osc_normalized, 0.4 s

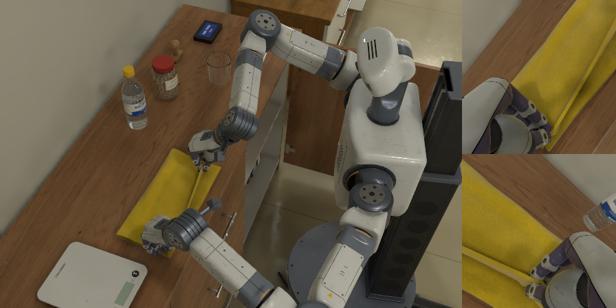R 505 55 829, 0 0 -100, 98 -20 0, 0, tips 17 40 125, 23 52 126, 8 49 127, -13 47 122, -28 49 109. L 546 320 828, 0 0 -100, -82 57 0, 0, tips 15 -41 125, 21 -50 125, 5 -45 124, -12 -47 122, -27 -49 109. Base. Camera 279 1005 1987, 10 -65 -75, -99 -15 0

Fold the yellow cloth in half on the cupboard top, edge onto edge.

[0.000, 0.000, 0.000, 0.000, 0.000, 0.000, 1.00, 0.000, 0.000, 0.000, 0.000, 0.000, 0.000, 0.000, 0.000, 0.000, 0.000, 0.000, 0.000, 0.000, 0.000, 0.000, 0.076, -0.062, 0.004, 0.114, 0.174, 0.001, 0.79, -0.005, 0.142, 0.023, 0.005, -0.135, 0.025, -0.004, -0.105, 0.016, -0.004, -0.096, 0.000, -0.011, -0.090, 0.004, 0.000, 0.000, 0.000]
